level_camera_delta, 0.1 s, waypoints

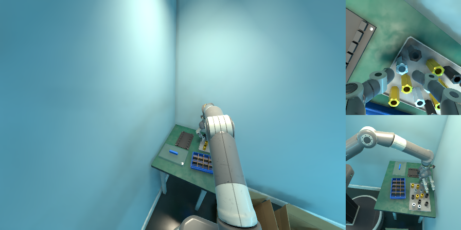R 273 757 683, 5 100 1, 99 -5 12, 30, tips 0 -28 176, 30 124 157, 0 26 178, -30 125 157. Base. Camera 1637, 0 61 79, 100 0 0

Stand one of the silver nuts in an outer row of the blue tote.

R500502500500501500499t500500500i500500500m500500500r500500500 B500500500
